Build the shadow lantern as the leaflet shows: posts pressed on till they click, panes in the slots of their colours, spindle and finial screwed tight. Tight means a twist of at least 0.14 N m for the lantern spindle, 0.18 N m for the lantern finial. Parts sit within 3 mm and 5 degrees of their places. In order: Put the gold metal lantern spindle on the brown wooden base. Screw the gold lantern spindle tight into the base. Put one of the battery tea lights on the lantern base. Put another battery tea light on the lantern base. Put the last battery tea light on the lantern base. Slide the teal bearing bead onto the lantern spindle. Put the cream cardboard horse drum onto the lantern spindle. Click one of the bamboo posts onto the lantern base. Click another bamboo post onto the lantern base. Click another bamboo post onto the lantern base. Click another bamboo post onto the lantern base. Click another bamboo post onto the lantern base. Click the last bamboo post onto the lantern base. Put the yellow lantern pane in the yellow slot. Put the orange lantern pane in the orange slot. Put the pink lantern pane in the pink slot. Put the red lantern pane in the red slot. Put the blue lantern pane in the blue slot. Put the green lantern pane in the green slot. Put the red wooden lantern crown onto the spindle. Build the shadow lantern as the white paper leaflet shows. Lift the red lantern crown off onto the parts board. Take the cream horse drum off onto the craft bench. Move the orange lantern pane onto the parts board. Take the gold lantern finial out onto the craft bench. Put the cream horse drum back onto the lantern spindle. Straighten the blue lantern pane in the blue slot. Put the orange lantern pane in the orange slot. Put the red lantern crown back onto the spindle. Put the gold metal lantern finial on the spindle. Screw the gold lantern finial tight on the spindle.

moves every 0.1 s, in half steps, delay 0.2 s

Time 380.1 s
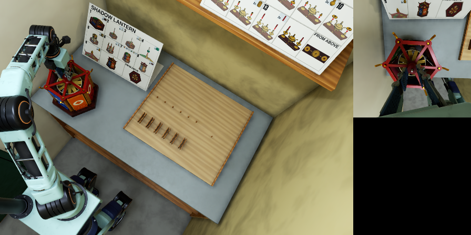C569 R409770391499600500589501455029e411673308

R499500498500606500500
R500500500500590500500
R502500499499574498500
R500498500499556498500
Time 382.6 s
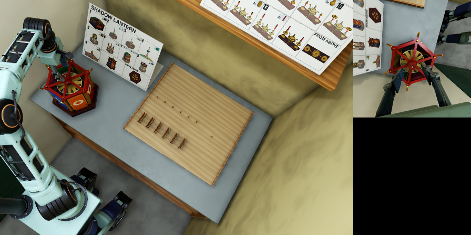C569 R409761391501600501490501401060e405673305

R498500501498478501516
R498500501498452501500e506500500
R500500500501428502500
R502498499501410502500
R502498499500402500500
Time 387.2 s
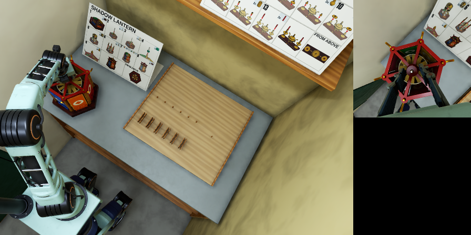C569 R409776390485595527588500547046e423665296

R500500500500500500460
R500500500500500500463
hold
hold
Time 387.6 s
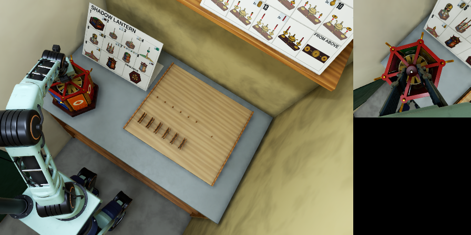C569 R409775390485595527588500547029e423665296

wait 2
R500492500
R500480500e493496492
R501460502
R498444501
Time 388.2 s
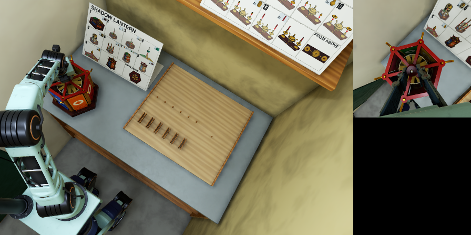C569 R409774391485595527588500547028e423664295

R500422500
R503404500
R517408498500504500500
R537430497500508500500
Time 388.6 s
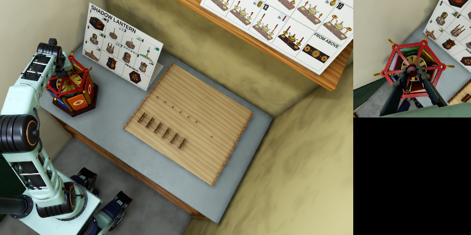C569 R409760391485595527588500547027e423662288

R571478494498514501500
R600520491498520501500
R617544489500522500500
R620548487502524499500
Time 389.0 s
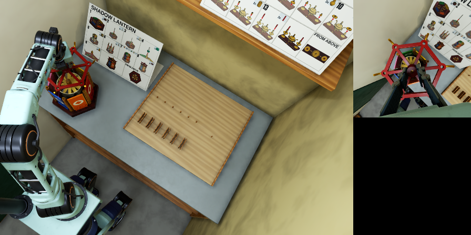C569 R420749389487595528592500540027e427660285

R623550487500526497500
R621550488499524498500
R619550488499524498500
R617548486500524500500
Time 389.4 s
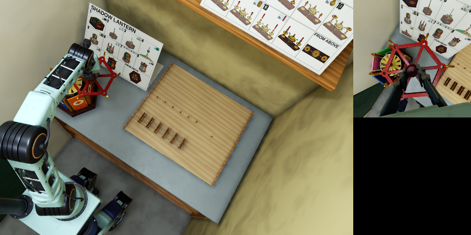C569 R447760387493595530597500522027e432661288

R619548485502524499500e524516534
R621548488502524499500
R620550489500524497500
R626550487499526498500
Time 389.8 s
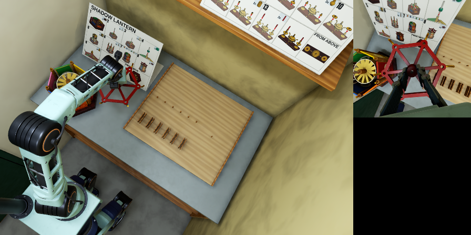C569 R473771384498595531600501505027e438665295

R620548487500526500500
R619548488502524499500
R616548490500522497500
R612548496500524497500
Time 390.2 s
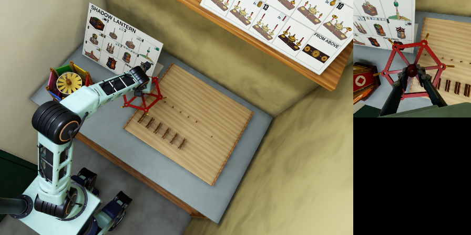C569 R501782382504595530599501485027e450672305

R613546509502524499500
R613546524502524499500
R607546542500522497500
R598544559500520497500
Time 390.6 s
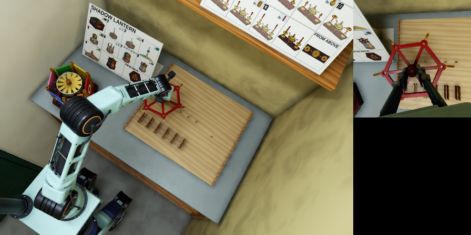C569 R526792382509595529595501468027e463686314

R587538568502520499500e547608552
R581534570503518497500
R566538565503514497500
R553546552503512497500
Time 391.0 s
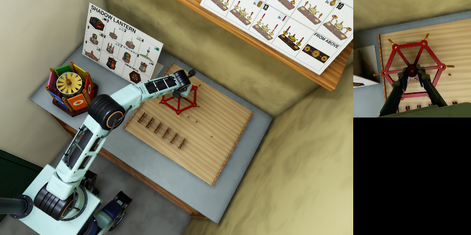C569 R547802394513596526589500454027e475710325

R531550534
R510548515502502499500
R500530506
R497512503
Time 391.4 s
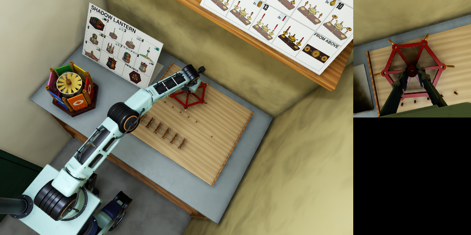C569 R557812403516595525585500448027e483730327

hold
hold
hold
hold
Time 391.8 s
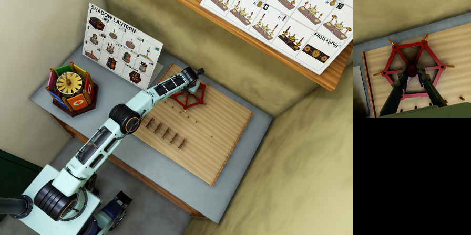C569 R557815404516595526585500447027e483731327

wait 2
R500504500
R500508500502500499500
R500508500
R500508500
R500510500
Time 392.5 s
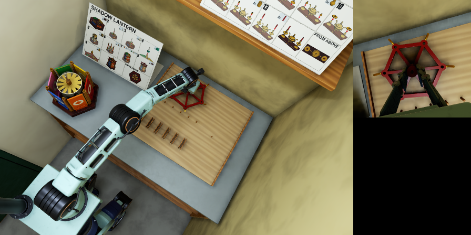C569 R557816404517595526585499447027e482730327

R500512500
R500510500
R500500500500500500500
hold
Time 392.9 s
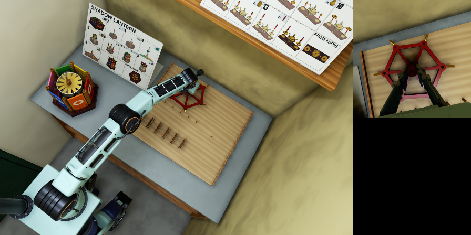C569 R557817404517595526585500447027e482731327

hold
hold
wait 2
R500500500500500500517
hold
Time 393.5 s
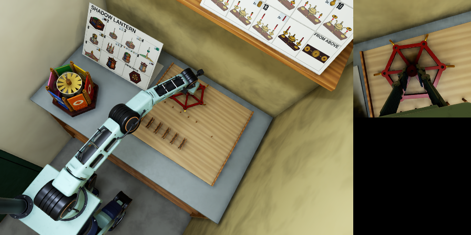C569 R557817404516595526585500447027e482731327

hold
hold
hold
hold
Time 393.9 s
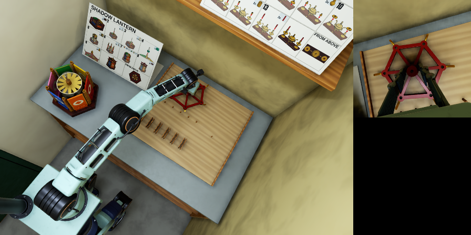C569 R557817404516595526585500447044e482731327

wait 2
R500466500
R492434499500500500496
R452428496497500503500
R408446492495500504500
R383450492493500504500
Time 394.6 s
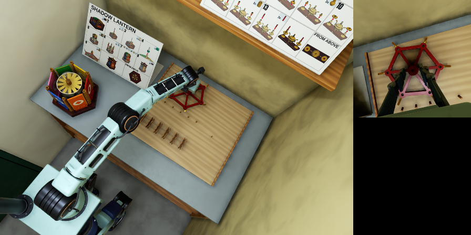C569 R555808403516595526585500447041e478721328

R372452489491500505500
R372458489491500505500
R373460490491500505500
R374458492491500505500e414444489
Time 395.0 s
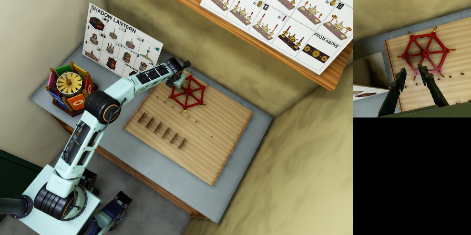C569 R530798401514597522585500447040e459699327

R376460490491500505500e417450487
R376460490491502505500e425454480
R375458489491502505500e428458475
R370458490491500505500e431462472
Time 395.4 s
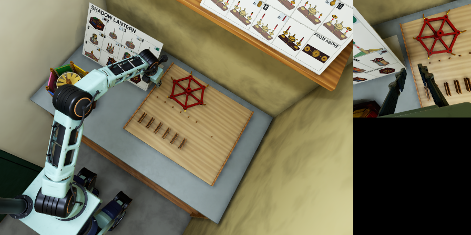C569 R502789399511598518585500447040e441686323

R376458490491500505500e437468472
R374458492492500507500e441472471
R372458492491500505500
R372458492491500505500
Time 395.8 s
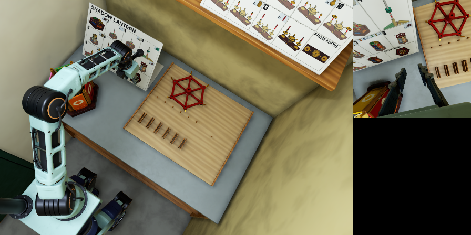C569 R475779397508599513585500447040e426678316

R373458490491500505500
R373458490492500507500
R374460492492500507500
R374460492491500505500
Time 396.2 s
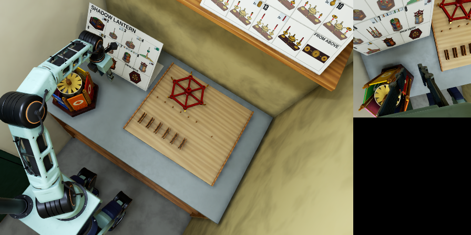C569 R447770394505600507585500447040e416673309

R382466491493500504500
R397482494495500504500
R420502495495500504500
R444530496495500504500e475512508
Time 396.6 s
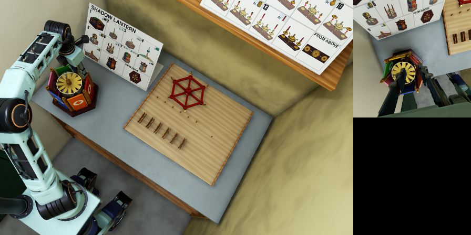C569 R420762392502600503585500447040e409672305

R466550497
R486556499
R496552498
R500532500
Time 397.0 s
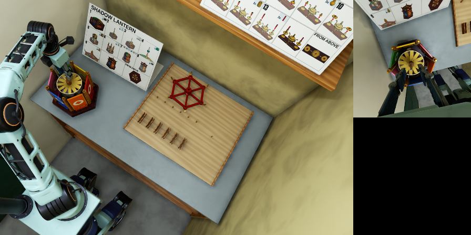C569 R409769391500600500585500447040e405675307

hold
hold
hold
hold
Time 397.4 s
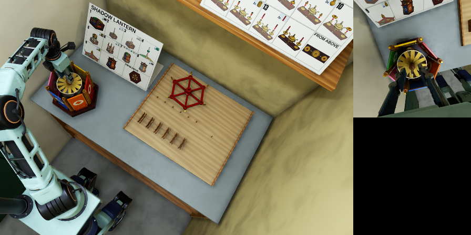C569 R409775391500600500585500447040e404676308

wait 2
R500522500500502500500
R500542500
R500548500
R499542498
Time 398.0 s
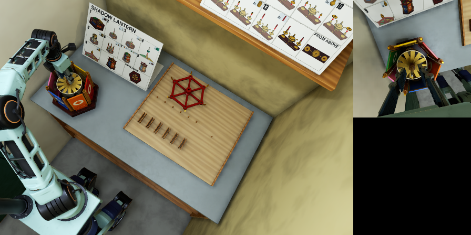C569 R409779391500600500584500446040e404677310

R499524498500500500500
hold
hold
R500500500500500500460
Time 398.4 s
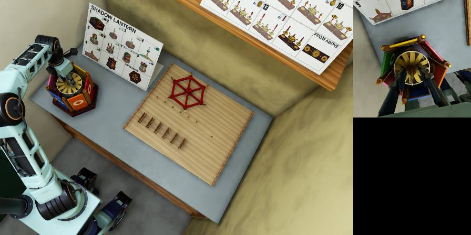C569 R408785391500600500584500446040e403679312

hold
hold
hold
hold
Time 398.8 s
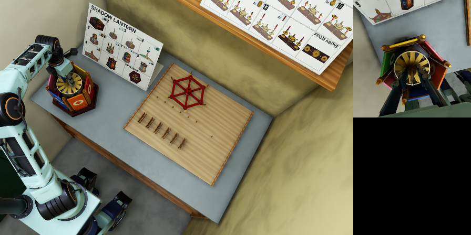C569 R408785391500600500584500446021e403679312

hold
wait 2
R500484500
R500464500
R500442500
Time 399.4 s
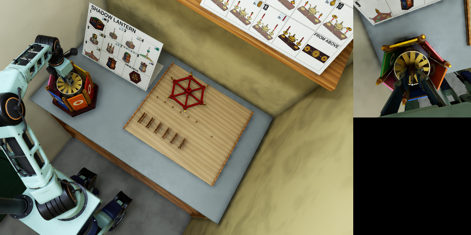C569 R408785391500600500584500446021e403678311

R500428500
R500422500
R500422500e503488485
R500424500
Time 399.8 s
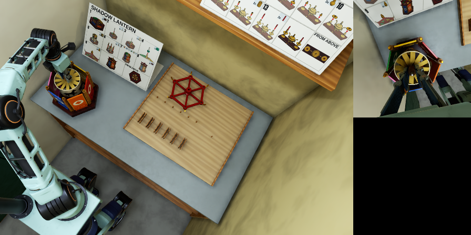C569 R409771391500600500584500446021e406674307

R498424501
R501412502
R504408502
R517416501
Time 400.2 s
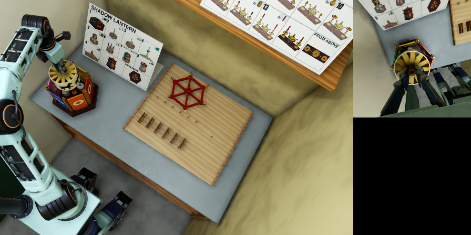C569 R408754391500600500584500446021e407672304

R535436501
R571484503
R600532503
R616556503
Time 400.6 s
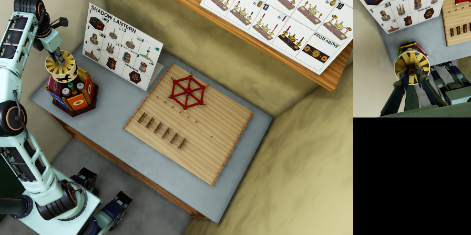C569 R414737391500600500584500446021e411671304

R620560502e528508521
R620558502
R616556503
R610558503
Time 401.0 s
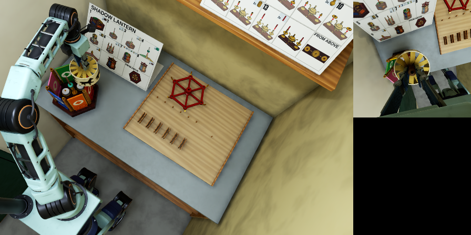C569 R440749392499600500584500446021e419673309

R606560501
R588558501
R568558502
R547560502
